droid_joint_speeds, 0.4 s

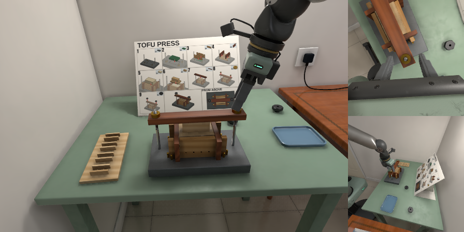R joints 6 4 32 114 13 51 -51, 424 226 935, 10 28 -95, 94 -35 -1, 54. Torso joints 356. Base. Camera -19 381 1156, 87 2 -50, -1 -100 -6

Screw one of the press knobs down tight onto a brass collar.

[-0.07, 0.24, -0.07, -0.45, -0.39, 0.36, 0.39, 0.51, 0.000, 0.000, 0.000, 0.000]
